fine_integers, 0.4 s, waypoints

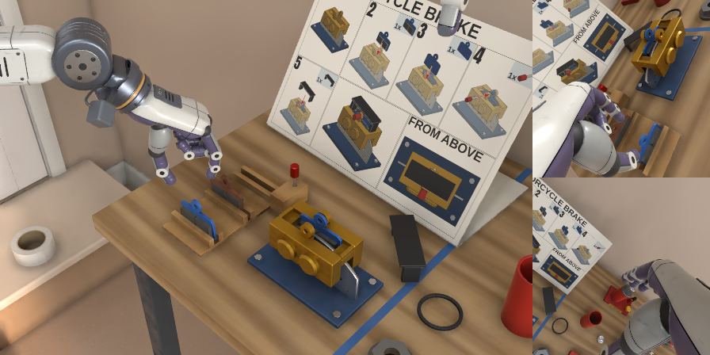R 622 -66 1319, 0 0 -100, 100 0 0, 96, tips 15 -12 123, 21 106 124, 4 106 125, -13 107 122, -28 104 102. L 557 279 976, 0 -4 -100, -79 61 -2, 25, tips 15 -20 125, 15 -76 126, 6 -43 74, -10 -41 66, -21 -39 60. Camera 131 -275 1554, 55 52 -65, 68 -74 -2
62160,-6561,131908,22215,22212,1,9600,1493,-1194,12310,2112,10563,12425,394,10617,12531,-1256,10666,12163,-2815,10435,10223,55715,27885,97630,13830,-28048,523,2478,1518,-1986,12479,1511,-7607,12572,594,-4321,7438,-985,-4056,6590,-2140,-3879,5974

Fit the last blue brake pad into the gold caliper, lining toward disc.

62168,-6555,131933,22210,22216,4,9600,1493,-1193,12310,2112,10562,12425,394,10616,12531,-1256,10666,12164,-2815,10434,10224,55649,27843,97289,10169,-29590,602,1223,1567,-2874,12320,1572,-6332,12469,592,-4325,7433,-991,-4044,6504,-2123,-3874,5979
